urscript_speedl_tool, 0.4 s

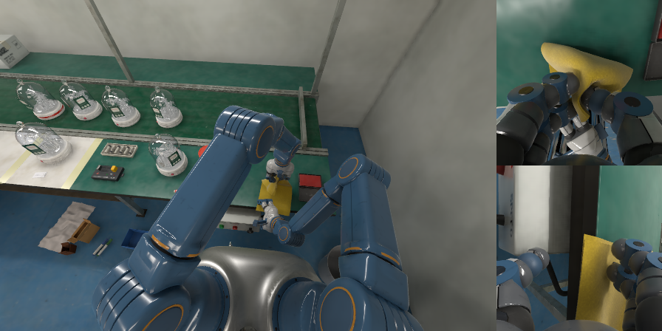R 64 853 325, -39 66 64, 8 -67 74, 60, tips 0 -42 116, 15 41 117, -15 41 117. L 123 734 437, -4 100 0, 98 4 -17, 0, tips 0 12 112, 15 -9 114, -16 -12 115. Camera 849, 0 83 56, 100 0 0

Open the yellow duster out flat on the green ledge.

speedl(in_tool([0.008, -0.017, -0.014, 0.00, 0.00, 0.00]), a=5) # right
rq_move(121) # right
set_thumb([0.000, 0.000, 0.000]) # right
set_index([0.000, 0.000, 0.000]) # right
set_middle([0.000, 0.000, 0.000]) # right
speedl(in_tool([0.000, 0.000, 0.000, 0.00, 0.00, 0.00]), a=5) # left
rq_move(255) # left
set_thumb([0.000, 0.000, 0.000]) # left
set_index([0.000, 0.000, 0.000]) # left
set_middle([0.000, 0.000, 0.000]) # left
